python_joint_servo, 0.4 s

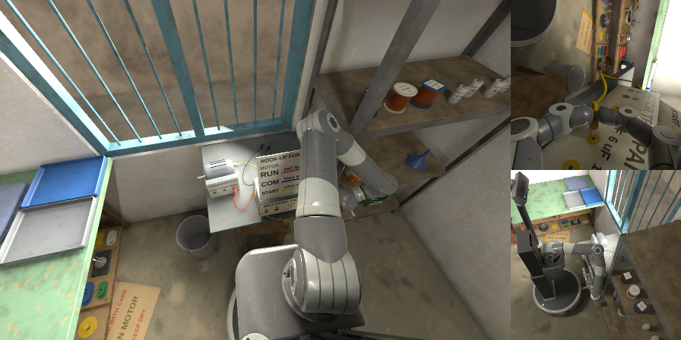R joints 10 80 -51 105 17 135 109, 347 -153 48, -5 86 -50, -4 50 87, 3, tips 0 -15 158, 30 126 156, 0 11 161, -30 126 155. Torso joints 756. Base. Camera 12 147 870, 58 -8 -81, -13 -99 0
arm.servo_j([0.174, 1.396, -0.889, 1.833, 0.296, 2.354, 1.910])
arm.gripper.move(0.003)
arm.move_thumb(0.000, -0.015, 0.158)
arm.move_index(0.030, 0.126, 0.156)
arm.move_middle(0.000, 0.011, 0.161)
arm.move_ring(-0.030, 0.126, 0.155)
torso.move(0.756)
base.move(0.000, 0.000, 0.000)

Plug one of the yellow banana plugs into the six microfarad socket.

arm.servo_j([0.167, 1.394, -0.888, 1.816, 0.297, 2.367, 1.925])
arm.gripper.move(0.000)
arm.move_thumb(0.000, 0.002, 0.147)
arm.move_index(0.030, 0.125, 0.155)
arm.move_middle(0.000, -0.016, 0.141)
